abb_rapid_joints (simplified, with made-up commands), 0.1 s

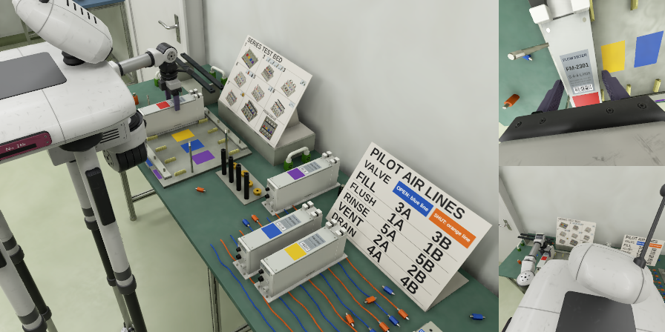R joints -98 96 89 90 84 90 8, 582 442 121, 1 0 -100, -1 -100 0, 72. Torso joints 670. Base. Camera -15 -1045 1082, 42 64 -64, 84 -55 1
MoveAbsJ [-97.5,95.6,89.3,90.0,84.5,90.3,7.9], v10, fine, tool0;
g_MoveTo 71.9;
Set_torso [670.5];
Set_base [0.0,0.0,0.0];

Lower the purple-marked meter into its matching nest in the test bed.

MoveAbsJ [-96.8,98.1,87.0,90.1,81.9,92.6,6.7], v200, fine, tool0;
Set_base [-0.2,0.2,0.0];
